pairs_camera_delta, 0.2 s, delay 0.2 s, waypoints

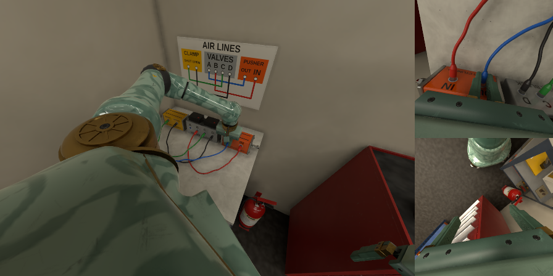R 362 295 266, 0 71 70, -52 -60 61, 110. L 105 27 710, 6 64 77, -88 -33 33, 13. Base. Head 59 45. Camera 574, 0 -71 -70

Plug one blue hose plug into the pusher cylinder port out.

R: position x=+0 y=-1 z=+0 | L: position x=-2 y=+3 z=+0 rotation rx=+0.2 ry=-0.4 rz=-0.4 grip=-12 | base forward=+0 left=+0 turn_left=+0.0 | head pan=-0.1 tilt=+0.0
